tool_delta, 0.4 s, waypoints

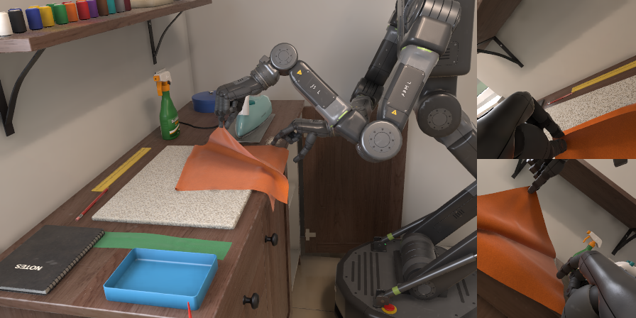R 105 498 1263, -67 74 4, -74 -67 5, 48, tips 15 4 125, 15 90 125, 6 44 74, -10 40 66, -21 39 60. L -66 355 1117, -33 94 -6, 92 34 18, 0, tips 13 -38 125, 17 -50 125, 6 -45 63, -10 -42 56, -22 -42 51. Camera 1301, -3 38 93, 100 7 0

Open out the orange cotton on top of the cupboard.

R497518515500500500499t500501500i500500500m500500500r500500500l501499499 L499499500500500500501t503479492i504519491m500501501r500500500l501501500
